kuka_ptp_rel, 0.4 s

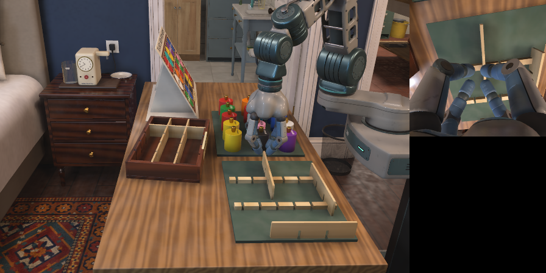R joints 26 -67 15 113 -1 53 -85, 472 161 105, -1 1 -100, -60 80 1, 21, tips 0 -20 157, 20 0 157, 0 20 157, -20 0 157. Torso joints 595. Base. Camera 684 1111 585, -5 -90 -43, -100 4 2

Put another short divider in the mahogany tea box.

PTP_REL {A1 -1.20, A2 -1.65, A3 2.59, A4 1.97, A5 0.17, A6 -4.25, A7 -1.77}
GRIP(20.9)
